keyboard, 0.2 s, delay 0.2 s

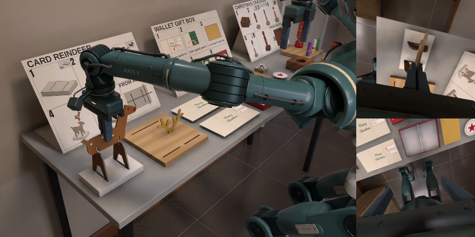R 393 337 1064, 0 100 0, 76 0 65, 110. L -182 478 702, 0 100 0, -72 0 70, 3. Base. Camera 615, 1 52 86, 100 -1 0

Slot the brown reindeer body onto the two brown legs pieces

L> x2
